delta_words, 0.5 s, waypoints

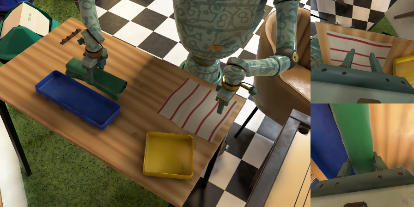R -172 1057 1057, 1 100 0, 52 0 86, 58. L 346 1043 904, 0 100 0, -57 0 -82, 45. Base. Camera 1127, 5 75 65, 100 -7 0

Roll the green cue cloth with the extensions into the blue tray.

R left 1 up 2 away 3 tipaway 0 close 6 L right 0 tipaway 0 B500500501
